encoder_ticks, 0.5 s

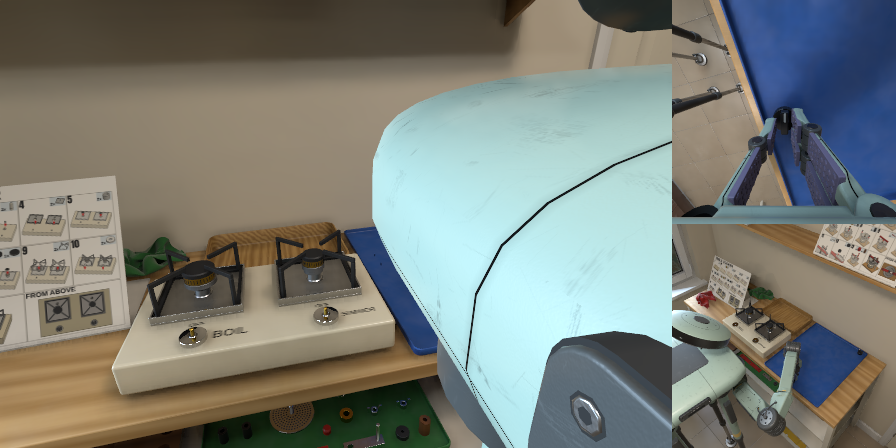R joints 101 103 -67 134 -65 97 -41, 494 -158 46, 0 0 -100, 98 -20 0, 19. Torso joints 582. Base. Camera 6 233 443, 91 -13 -39, -15 -99 -4
3196,3216,1286,3573,1310,3152,1577,19,582,0,0,2048

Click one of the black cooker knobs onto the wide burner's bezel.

3197,3207,1269,3583,1293,3143,1579,17,582,0,0,2048
